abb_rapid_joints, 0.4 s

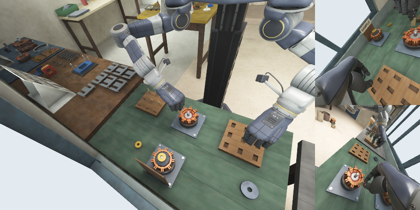R joints 43 87 -93 97 112 -51 -39, 449 -37 929, 1 11 -99, 12 99 11, 0, tips 15 41 124, 16 54 126, 6 45 64, -10 41 57, -21 41 52. L joints 73 63 -73 112 66 -77 5, 462 254 931, 0 0 -100, -91 43 0, 5, tips 15 -33 124, 16 -61 125, 7 -44 74, -10 -40 66, -22 -39 60. Torso joints 531. Base. Camera 780 165 1441, -46 -45 -77, -53 83 -17
T_ROB_R: MoveAbsJ [42.7,86.9,-93.1,96.6,112.3,-50.7,-39.0], vmax, fine, tool0;
T_ROB_R: g_MoveTo 0.0;
T_ROB_R: Set_thumb [15.2,41.3,124.3];
T_ROB_R: Set_index [16.2,54.2,125.6];
T_ROB_R: Set_middle [6.2,44.8,64.1];
T_ROB_R: Set_ring [-10.3,41.4,57.5];
T_ROB_R: Set_little [-21.5,41.1,51.9];
T_ROB_L: MoveAbsJ [72.9,63.3,-73.3,111.9,66.1,-77.2,5.1], vmax, fine, tool0;
T_ROB_L: g_MoveTo 4.5;
T_ROB_L: Set_thumb [15.4,-32.8,124.1];
T_ROB_L: Set_index [15.6,-61.1,125.3];
T_ROB_L: Set_middle [6.7,-43.6,74.3];
T_ROB_L: Set_ring [-9.8,-40.3,66.0];
T_ROB_L: Set_little [-21.5,-39.1,59.5];
Set_torso [530.9];
Set_base [0.0,0.0,0.0];

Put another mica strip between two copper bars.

T_ROB_R: MoveAbsJ [32.7,85.7,-90.8,87.4,116.8,-56.9,-49.1], vmax, fine, tool0;
T_ROB_R: Set_thumb [16.2,47.4,122.4];
T_ROB_R: Set_index [18.0,47.7,123.4];
T_ROB_R: Set_middle [6.2,44.8,63.9];
T_ROB_R: Set_ring [-10.5,41.6,57.3];
T_ROB_R: Set_little [-21.1,41.1,51.8];
T_ROB_L: MoveAbsJ [72.6,64.0,-72.4,112.0,66.9,-77.8,5.5], vmax, fine, tool0;
T_ROB_L: g_MoveTo 4.4;
T_ROB_L: Set_thumb [15.5,-33.2,124.1];
T_ROB_L: Set_index [16.0,-60.6,125.3];
T_ROB_L: Set_middle [6.6,-43.7,74.3];
T_ROB_L: Set_ring [-9.8,-40.4,65.6];
T_ROB_L: Set_little [-21.4,-39.1,59.5];
Set_torso [525.7];
Set_base [-0.2,0.2,0.0];
